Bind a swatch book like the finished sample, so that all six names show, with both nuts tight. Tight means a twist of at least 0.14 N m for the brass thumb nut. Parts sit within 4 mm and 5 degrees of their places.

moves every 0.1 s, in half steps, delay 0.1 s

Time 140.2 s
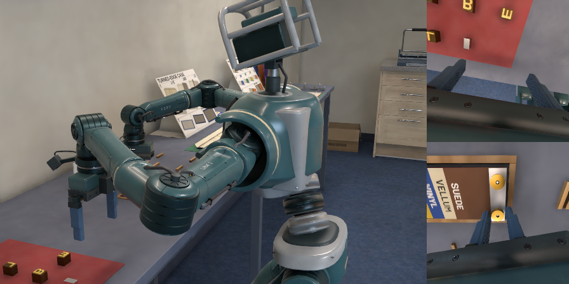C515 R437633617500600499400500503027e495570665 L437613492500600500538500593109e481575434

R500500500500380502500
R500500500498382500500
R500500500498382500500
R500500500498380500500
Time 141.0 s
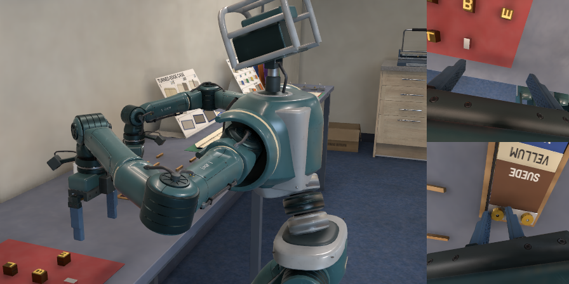C515 R437633617500600500518500402027e495572665 L437613492500600500538500593109e481575434

hold
hold
hold
R500500500500546500483
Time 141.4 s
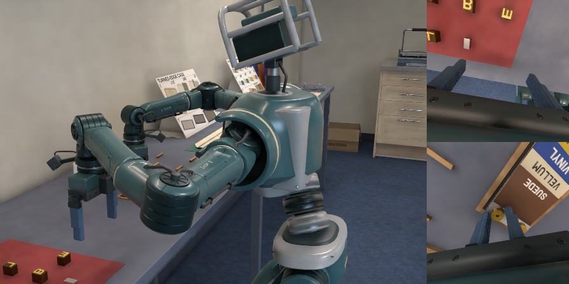C515 R437633617500600500547500412027e495572665 L437613492500600500538500593109e482575434

R500500500500592500500
R500500500500608500500
R500500500500612500500e500494500
R500500500502610500500
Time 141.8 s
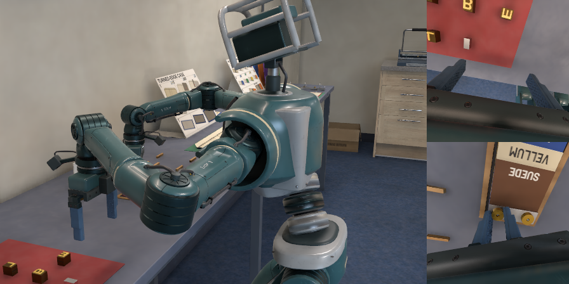C515 R437633617500600499495499400020e495572665 L437613492500600500538500593109e482575434

R500500500502610500500
R500500500500610500500
R500500500500612500500e500490498
R500500500502610500500
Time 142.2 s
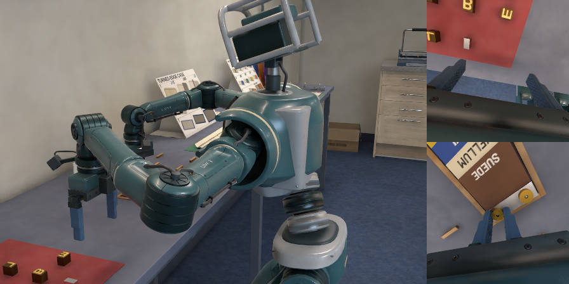C515 R437633617500600499423499436020e495571665 L437613492500600500538500593109e482575433

R500500498502610500500
R500500498502612500500
R500500500500606498500
R500500500500580498500
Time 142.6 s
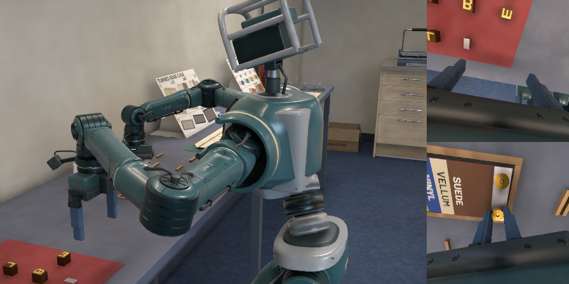C515 R437633617500600500401500512020e495569665 L437613492500600500538500593109e481576434

R500500500500554500500
R500500500500540500500
R500500500500538500500
R500500500500536500500
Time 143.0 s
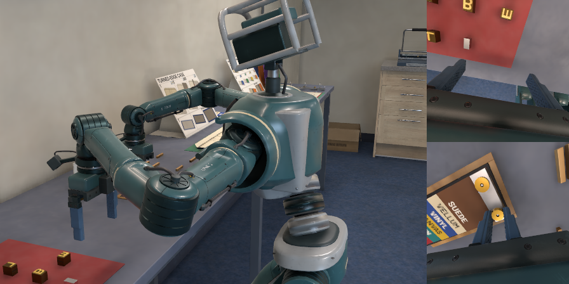C515 R437633617500600499418501557020e495569665 L437613492500600500538500593109e481576434

R500500500500536500500
R498500500502536500500
R498500500502536500500
R498500500500536500500
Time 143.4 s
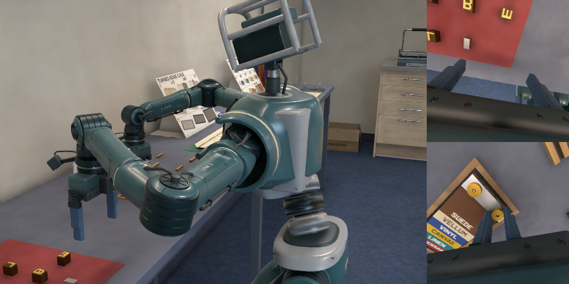C515 R437633617500600499436501577020e495569665 L437613492500600500538500593109e481576434

R498500500500536500500
R500500500500538500500e500492500
R498500500500536500500
R498500500500536500500
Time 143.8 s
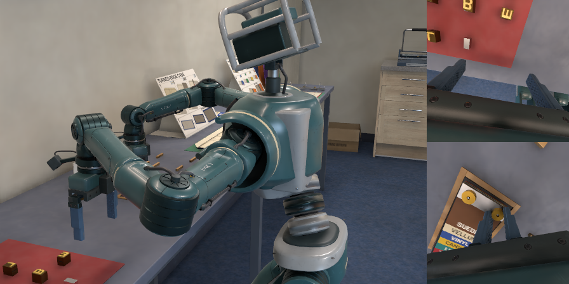C515 R437633617500600499459501591020e495568665 L437613492500600500538500593109e481575434

R498500500500536500500
R498500500500536500500
R498500500500536502500
R498500500502538502500
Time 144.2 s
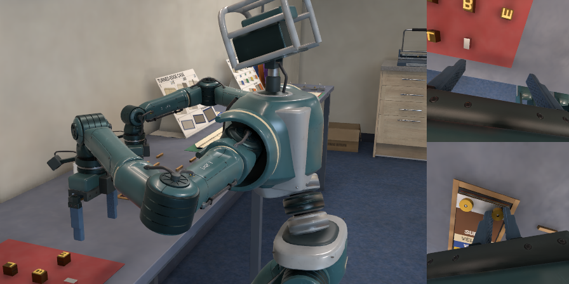C515 R437633617501600499485501599020e495568665 L437613492500600500538500593109e481575434

R498500500502542500500
R498498500500566500500
R498498500500590500500
R498498500502578500500e499486496
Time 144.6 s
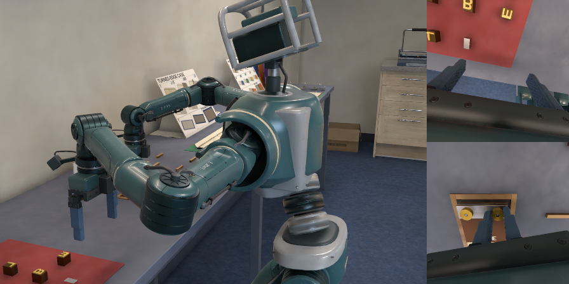C515 R437633617500600499522501598020e495567665 L437613492500600500538500593109e481575434

R498498500502552500500
R498498500502538500500
R498498500500536500500
R500500502500536500500
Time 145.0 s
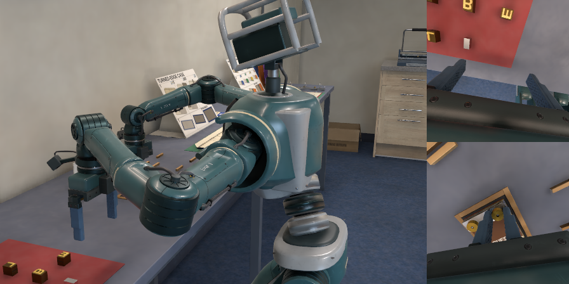C515 R437633617501600500563500578020e495566664 L437613492500600500538500593109e481576434

R500500502500542502500
R500500500502568500500
R498498500502594500500
R500498500502606500500
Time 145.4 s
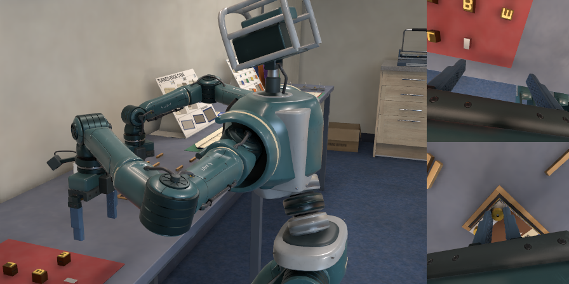C515 R437633617500600499587500549020e495565664 L437613492500600500538500593109e481576434

R500498500502612500500
R500498500500610500500
R500500500500602500500
R500500500500564500500
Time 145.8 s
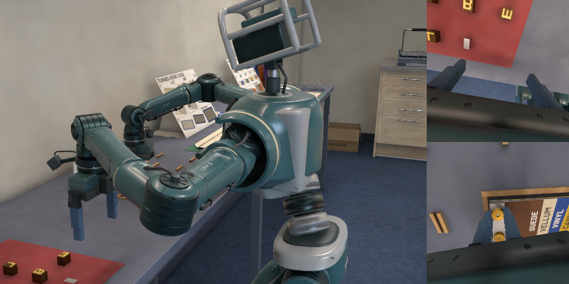C515 R437633617500600500596500470020e495564664 L437613492500600500538500593109e481576434

hold
R500498500500504498500
hold
hold
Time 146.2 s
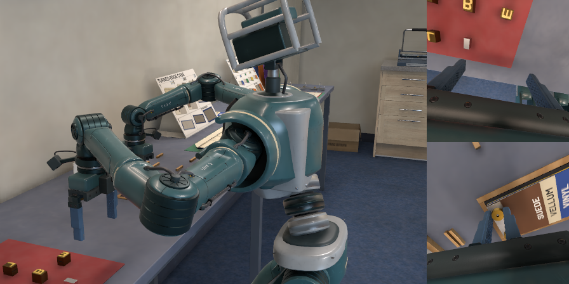C515 R437633617500600500583500445020e495563664 L437613492500600500538500593109e481576434

R500500500500450500515e500498500
R500500500498400500507
R500500500498380500500
R500500500500384500500
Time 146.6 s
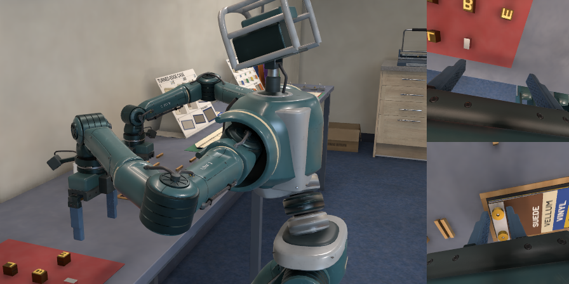C515 R437633617500600499598500478035e495564664 L437613492500600500538500593109e481575434

R500500500500382500500
R500500498498382500500
R500502500498380500500
R500500500500380502500e500500500
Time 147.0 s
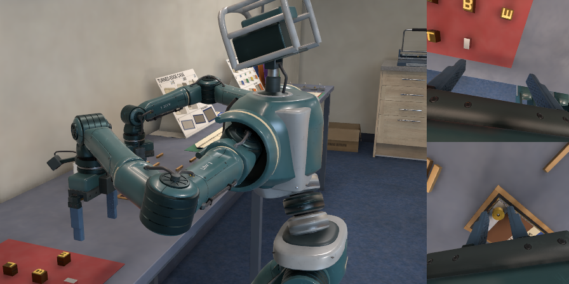C515 R437633617500600499579500561029e495566664 L437613492500600500538500593109e481575434

R500500500500382500500
R500500500498382500500
R500500500498380500500
R500500500498380500500
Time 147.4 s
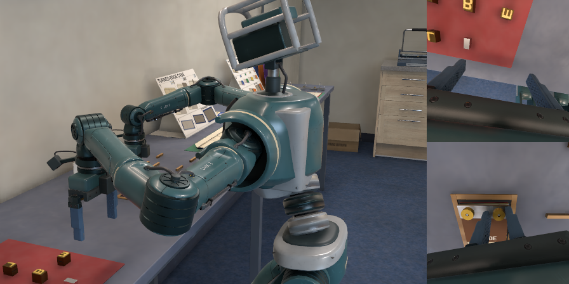C515 R437633617500600499502501600027e495567664 L437613492500600500538500593109e481575434

R500500498498378500500
R500500500500382500500
R500500502500380502500e500498500
R500500500498380500500
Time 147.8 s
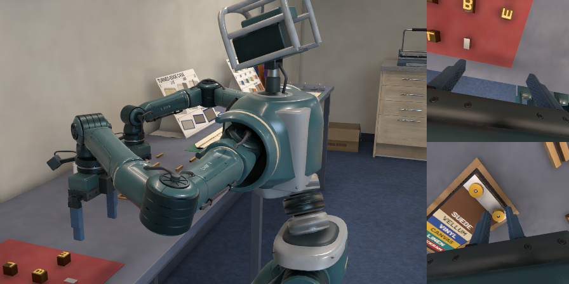C515 R437633617500600500423500564027e495569665 L437613492500600500538500593109e481575434

R500500500498380500500
R500500500498382500500
R500500500500382500500
R500500500500380500500
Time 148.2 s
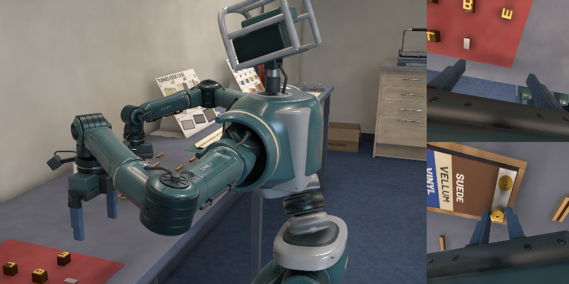C515 R437633617500600499402500481027e495570665 L437613492500600500538500593109e481575434

R500500500498378500500
R500500500498382500500
R500500500500382500500e500500500
R500500500500380500500
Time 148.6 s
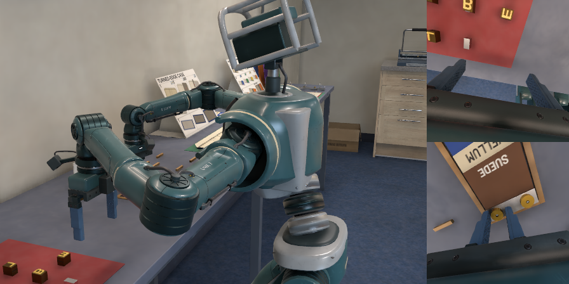C515 R437633617500600499453499412027e495572665 L437613492500600500538500593109e481575434

R500500500498380500500
R500502500498390500500
R500500500500430500500
R500500500
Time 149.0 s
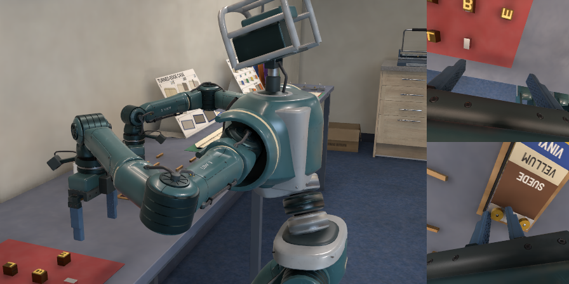C515 R437633617500600499537499407027e495572665 L437613492500600500538500593109e481575434

R500500500500496500500
hold
hold
R500500500500546500483
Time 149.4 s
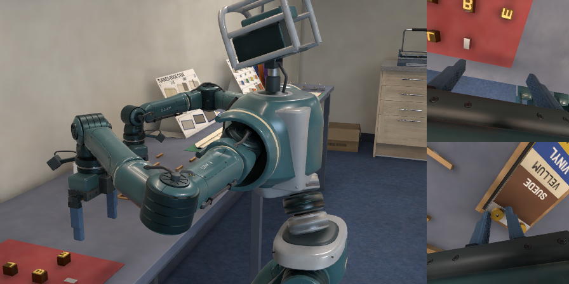C515 R437633617500600499547499412027e495572665 L437613492500600500538500593109e481575434

R500500500502592500500e500488498
R500500500502610500500
R500500500502612500500
R500500500500610500500
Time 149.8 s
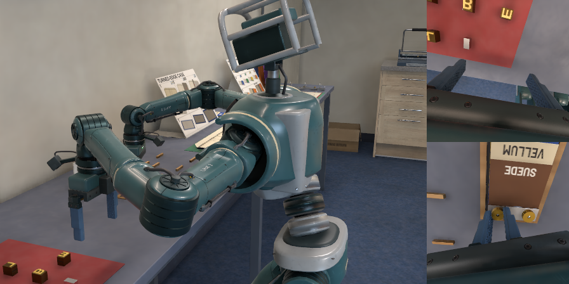C515 R437633617500600500485500401020e495571665 L437613492500600500538500593109e481576434

R500500500500610500500
R500500498502612500500
R500500498502612500500
R500500498500612500500
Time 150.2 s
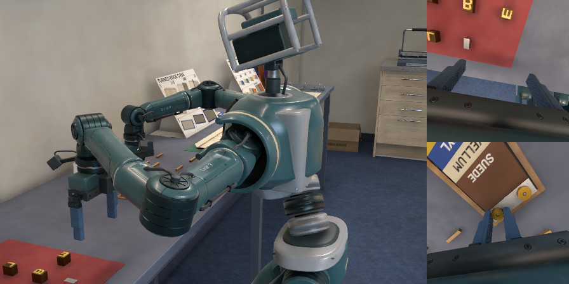C515 R437633617500600500417500444020e495571665 L437613492500600500538500593109e481576434

R500500500500612500500
R498500498500610500500e497488496
R498498498502604500500
R498498498500580500500
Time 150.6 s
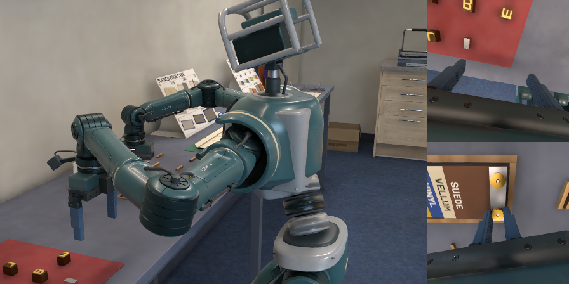C515 R437633617500600500403500523020e495569665 L437613492500600500538500593109e481576434

R498500498500554500500
R498500498500540500500
R498500498500536500500
R498500498500536500500
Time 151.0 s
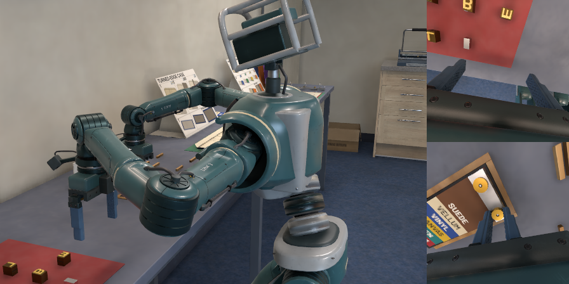C515 R437633617500600500420500560020e495569665 L437613492500600500538500593109e481576434

R498500498500536500500
R498500498500536500500
R498500498500536500500
R498500498500536500500
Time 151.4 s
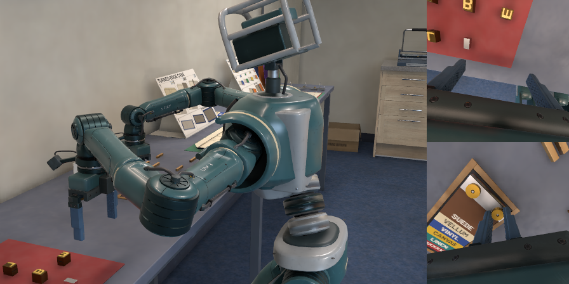C515 R437633617501600500439500579020e495568665 L437613492500600500538500593109e481576434

R498500498500536502500
R498498498500536502500
R498498498500542500500
R498498498500566500500
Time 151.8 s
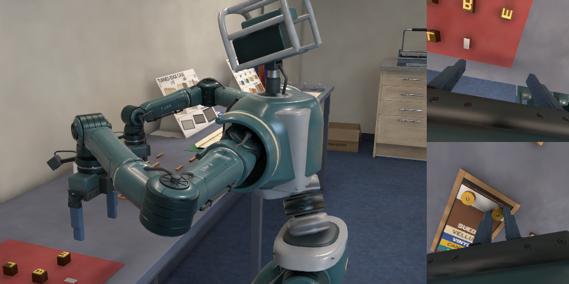C515 R437633617500600500463500593020e495568665 L437613492500600500538500593109e481576434

R498498498500594500500
R498498500500608500500
R498498500502610500500e500486498
R498498500502610500500
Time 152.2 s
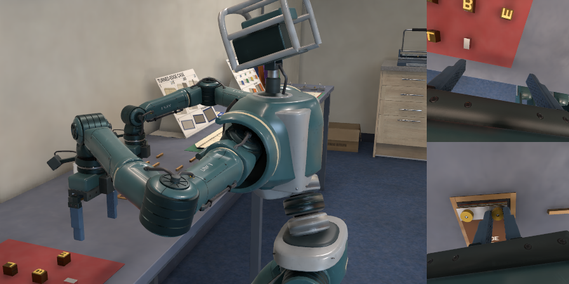C515 R437633617500600499531501595020e495568665 L437613492500600500538500593109e481576434

R498500500502612500500
R498500500502610500500
R498500500502610500500
R498500502502610500500
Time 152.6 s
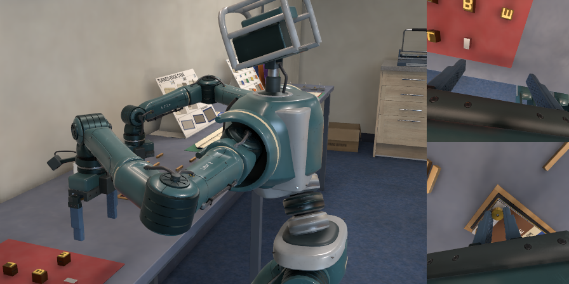C515 R437633617500600499591500541020e495566664 L437613492500600500538500593109e481575434

R498500502502606500500e499486496
R498500502502582498500
R498498502500554498500
R500498502500540500500
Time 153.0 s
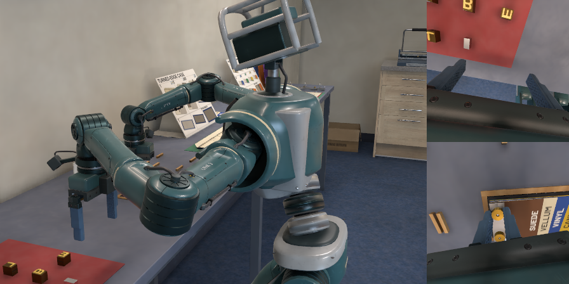C515 R437633617500600499597500475020e495564664 L437613492500600500538500593109e481576434

R500498500500536500500
R500498500500536500500
R500498500500534500500
R500498500500522500500
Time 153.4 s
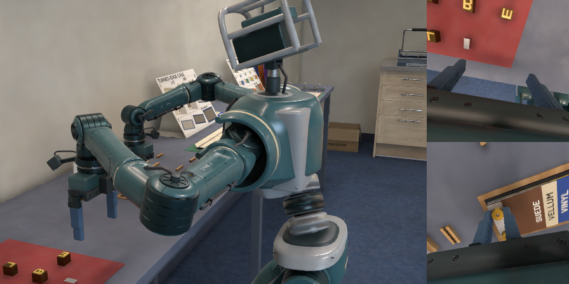C515 R437633617500600499586500450020e495563664 L437613492500600500538500593109e481575434

hold
hold
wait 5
R500498500500450500514
R500498500500400500507
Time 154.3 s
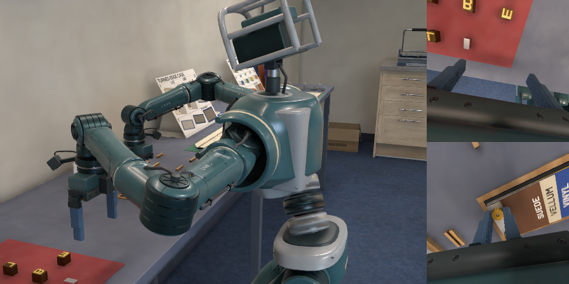C515 R437633617500600499583500444020e495563663 L437613492500600500538500593109e481575434

R500500500500382498500
R500500500498382500500
R500500500498380500500
R500502502500382500500e500502500
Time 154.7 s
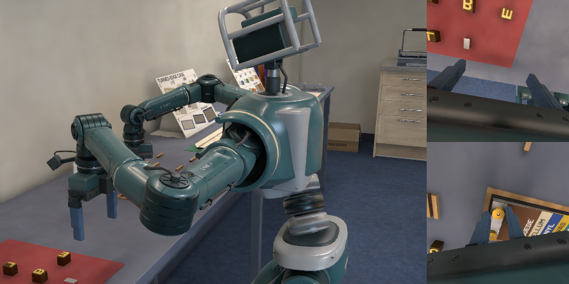C515 R437633617500600499598500521027e495565664 L437613492500600500538500593109e481575434

R500502500500380500500
R500500498498382500500
R500500500498380500500
R500498502498378502500
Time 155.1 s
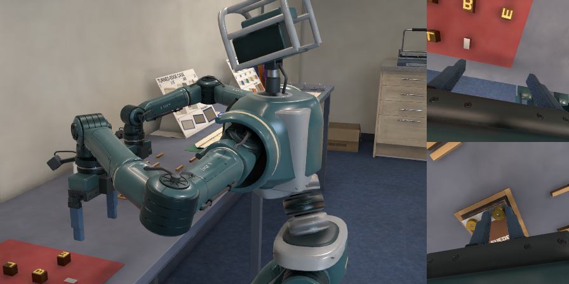C515 R437633617501600499546500589027e495566664 L437613492500600500538500593109e481576434

R500500500498382500500
R500500500500380500500
R500500500500378500500e500500500
R500500500498382500500
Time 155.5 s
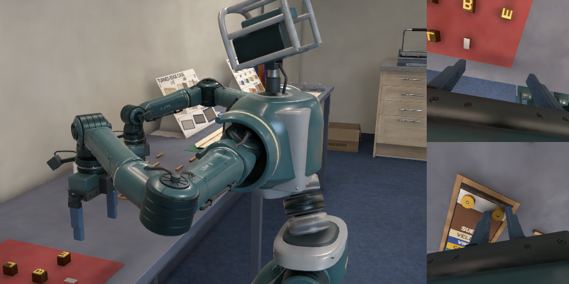C515 R437633617500600500459501591027e495569665 L437613492500600500538500593109e481576434

R500500500498382500500
R500502500498380500500
R500500500498380500500
R500500500498380500500
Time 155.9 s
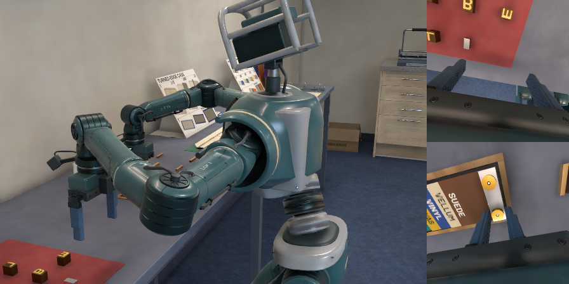C515 R437633617500600499403500526027e495570665 L437613492500600500538500593109e481575434

R500500500500382502500
R500500500500380502500e500498500
R500500500498380500500
R500500500498382498500
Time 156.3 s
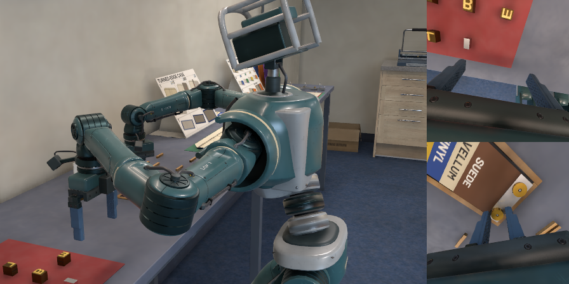C515 R437633617500600500420500440027e495571665 L437613492500600500538500593109e481575434

R500500500500380500500
R500500500500380500500
R500500500500380500500
R500500500498388500500
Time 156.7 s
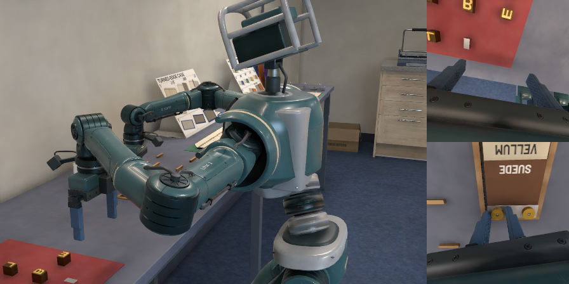C515 R437633617500600500495500400027e495572665 L437613492500600500538500593109e481575434

R500500500498428500500
R500500500500474500500
hold
hold
